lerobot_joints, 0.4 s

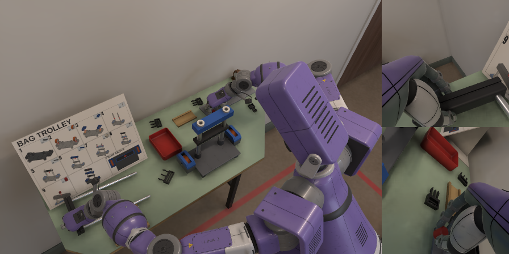R joints 114 57 -106 89 98 -32 -36, 590 -243 45, 20 -12 -97, 53 85 1, 9, tips 15 34 124, 24 59 125, 5 57 125, -10 41 58. L joints 97 54 -82 64 40 -59 106, 658 488 40, 34 -7 -94, -31 -95 -4, 20, tips 14 -29 124, 25 -64 125, 7 -65 124, -10 -41 58. Torso joints 409. Base. Camera 59 634 1223, 37 -49 -79, -77 -63 3
{"right_j1.pos": 114.4, "right_j2.pos": 57.1, "right_j3.pos": -106.0, "right_j4.pos": 89.3, "right_j5.pos": 97.9, "right_j6.pos": -32.3, "right_j7.pos": -36.1, "right_grip.pos": 10, "right_thumb_x.pos": 15.2, "right_thumb_y.pos": 33.7, "right_thumb_z.pos": 123.6, "right_index_x.pos": 24.0, "right_index_y.pos": 58.7, "right_index_z.pos": 125.5, "right_middle_x.pos": 5.4, "right_middle_y.pos": 57.0, "right_middle_z.pos": 125.0, "right_ring_x.pos": -10.2, "right_ring_y.pos": 41.4, "right_ring_z.pos": 57.6, "left_j1.pos": 97.5, "left_j2.pos": 54.0, "left_j3.pos": -82.4, "left_j4.pos": 64.2, "left_j5.pos": 39.6, "left_j6.pos": -58.9, "left_j7.pos": 105.5, "left_grip.pos": 21, "left_thumb_x.pos": 14.5, "left_thumb_y.pos": -29.4, "left_thumb_z.pos": 124.0, "left_index_x.pos": 24.6, "left_index_y.pos": -64.0, "left_index_z.pos": 125.4, "left_middle_x.pos": 7.1, "left_middle_y.pos": -65.0, "left_middle_z.pos": 124.3, "left_ring_x.pos": -9.8, "left_ring_y.pos": -41.0, "left_ring_z.pos": 57.8, "t1.pos": 409.4, "forward.pos": 0.0, "left.pos": 0.0, "turn_left.pos": 0.0}

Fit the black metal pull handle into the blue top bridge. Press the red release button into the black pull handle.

{"right_j1.pos": 126.5, "right_j2.pos": 64.9, "right_j3.pos": -104.7, "right_j4.pos": 104.3, "right_j5.pos": 87.1, "right_j6.pos": -43.1, "right_j7.pos": -8.8, "right_grip.pos": 0, "right_thumb_x.pos": 16.1, "right_thumb_y.pos": 47.5, "right_thumb_z.pos": 119.2, "right_index_x.pos": 22.2, "right_index_y.pos": 50.1, "right_index_z.pos": 122.5, "right_middle_x.pos": 5.7, "right_middle_y.pos": 51.2, "right_middle_z.pos": 122.3, "right_ring_x.pos": -10.2, "right_ring_y.pos": 42.5, "right_ring_z.pos": 56.0, "left_j1.pos": 102.7, "left_j2.pos": 62.5, "left_j3.pos": -83.4, "left_j4.pos": 78.6, "left_j5.pos": 43.4, "left_j6.pos": -56.2, "left_j7.pos": 93.4, "left_grip.pos": 5, "left_thumb_x.pos": 18.2, "left_thumb_y.pos": -58.6, "left_thumb_z.pos": 112.0, "left_index_x.pos": 21.8, "left_index_y.pos": -47.9, "left_index_z.pos": 119.5, "left_middle_x.pos": 5.5, "left_middle_y.pos": -54.1, "left_middle_z.pos": 119.6, "left_ring_x.pos": -9.8, "left_ring_y.pos": -41.5, "left_ring_z.pos": 57.1, "t1.pos": 408.8, "forward.pos": -0.1, "left.pos": 0.2, "turn_left.pos": 0.0}
